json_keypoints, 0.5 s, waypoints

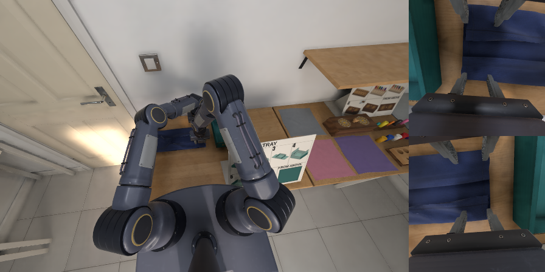R 479 -43 41, 11 0 -99, 0 -100 0, 46. L 599 -41 42, -3 0 -100, -1 100 0, 46. Base. Head -8 58. Camera 42 -10 808, 52 -7 -85, -14 -99 0
{"right": {"points": [466.2, -43.3, 160.2, 479.2, -10.3, 40.9, 479.0, -76.5, 40.9]}, "left": {"points": [603.3, -40.3, 161.9, 599.2, -7.4, 41.9, 599.6, -73.7, 42.0]}, "base": [0.0, 0.0, 0.000], "head": [-0.138, 1.011]}

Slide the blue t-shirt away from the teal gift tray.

{"right": {"points": [467.4, -42.4, 149.6, 480.0, -9.3, 30.2, 479.8, -75.6, 30.2]}, "left": {"points": [603.5, -41.9, 151.6, 599.5, -9.0, 31.6, 599.4, -75.3, 31.7]}, "base": [0.0, -0.1, 0.000], "head": [-0.140, 1.011]}
